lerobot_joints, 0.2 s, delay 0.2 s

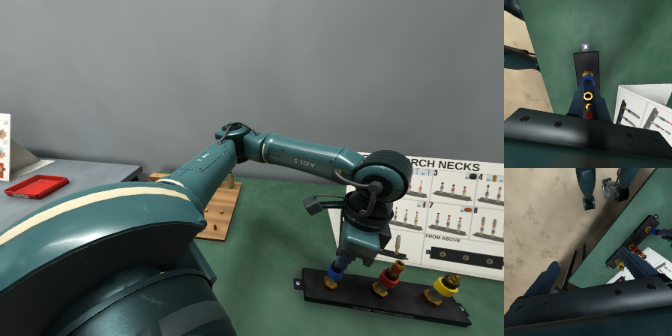R joints 114 48 -67 119 -53 115 -97, 300 -185 341, 0 0 -100, 0 100 0, 110. L joints 89 37 -82 120 -88 97 -162, 365 107 138, 1 0 -100, 91 41 1, 15. Torso joints 378. Base. Head 50 32. Camera 87 69 488, 55 65 -53, 77 -64 0
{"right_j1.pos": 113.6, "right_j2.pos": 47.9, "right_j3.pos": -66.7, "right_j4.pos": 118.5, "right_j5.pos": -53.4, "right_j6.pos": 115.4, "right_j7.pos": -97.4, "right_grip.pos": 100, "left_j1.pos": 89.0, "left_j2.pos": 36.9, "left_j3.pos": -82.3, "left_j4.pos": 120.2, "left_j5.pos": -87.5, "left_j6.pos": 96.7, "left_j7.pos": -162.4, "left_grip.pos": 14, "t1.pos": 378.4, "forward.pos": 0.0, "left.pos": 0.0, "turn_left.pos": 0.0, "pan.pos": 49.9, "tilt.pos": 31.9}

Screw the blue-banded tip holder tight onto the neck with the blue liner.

{"right_j1.pos": 113.6, "right_j2.pos": 47.8, "right_j3.pos": -66.7, "right_j4.pos": 118.5, "right_j5.pos": -53.4, "right_j6.pos": 115.4, "right_j7.pos": -97.4, "right_grip.pos": 100, "left_j1.pos": 89.0, "left_j2.pos": 36.8, "left_j3.pos": -82.3, "left_j4.pos": 120.3, "left_j5.pos": -87.5, "left_j6.pos": 96.7, "left_j7.pos": -162.8, "left_grip.pos": 27, "t1.pos": 378.4, "forward.pos": 0.0, "left.pos": -0.1, "turn_left.pos": 0.0, "pan.pos": 49.9, "tilt.pos": 31.9}
